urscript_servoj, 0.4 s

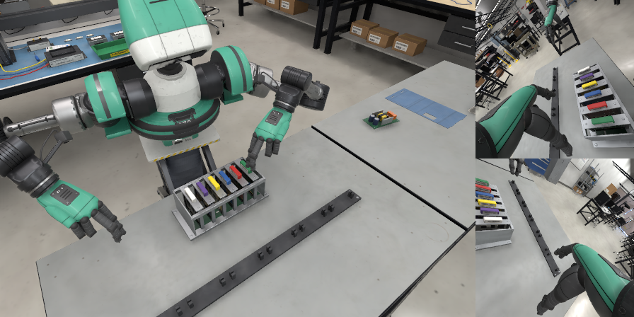R joints 72 90 -41 118 109 -72 -14, 430 -301 226, 1 1 -100, 72 70 1, 96, tips 15 -12 123, 24 105 124, 6 106 125, -9 40 66, -21 39 60. L joints 55 60 -19 131 97 -85 -2, 384 145 222, 3 -8 -100, -46 88 -8, 96, tips 15 12 123, 24 -104 125, 6 -106 125, -10 -40 66, -21 -39 60. Torso joints 222. Camera 911 -172 773, -67 31 -68, 43 90 -2
servoj([1.2496, 1.5703, -0.7241, 2.0592, 1.9097, -1.2614, -0.2505]) # right
rq_move(0) # right
set_thumb([0.015, -0.012, 0.123]) # right
set_index([0.024, 0.105, 0.124]) # right
set_middle([0.006, 0.106, 0.125]) # right
set_ring([-0.009, 0.040, 0.066]) # right
set_little([-0.021, 0.039, 0.060]) # right
servoj([0.9561, 1.0527, -0.3317, 2.2843, 1.6935, -1.4772, -0.0393]) # left
rq_move(0) # left
set_thumb([0.015, 0.012, 0.123]) # left
set_index([0.024, -0.104, 0.125]) # left
set_middle([0.006, -0.106, 0.125]) # left
set_ring([-0.010, -0.040, 0.066]) # left
set_little([-0.021, -0.039, 0.060]) # left
set_torso([0.222])

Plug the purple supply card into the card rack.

servoj([1.2498, 1.5701, -0.7238, 2.0598, 1.9088, -1.2620, -0.2499]) # right
set_index([0.024, 0.105, 0.125]) # right
set_middle([0.006, 0.107, 0.125]) # right
set_little([-0.021, 0.039, 0.059]) # right
servoj([0.8206, 1.2085, -0.1854, 2.2173, 1.7534, -1.4568, -0.1214]) # left
set_index([0.024, -0.105, 0.125]) # left
set_middle([0.006, -0.107, 0.125]) # left
set_little([-0.022, -0.040, 0.059]) # left
